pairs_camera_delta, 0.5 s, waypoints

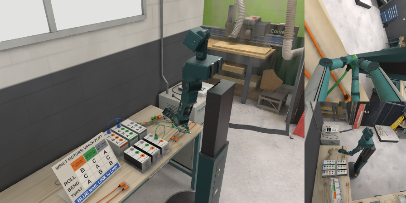R 304 244 2004, 72 68 -8, -18 8 -98, 10, tips 0 -19 151, -1 0 149, -17 10 151. Base. Camera 1252, -2 -88 -48

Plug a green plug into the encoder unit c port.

position x=+0 y=+0 z=+0 grip=-10 thumb thumb_x=-1 thumb_y=+16 thumb_z=-9 index index_x=-2 index_y=-2 index_z=-2 middle middle_x=+16 middle_y=-17 middle_z=-12 | base forward=-31 left=+0 turn_left=+0.0
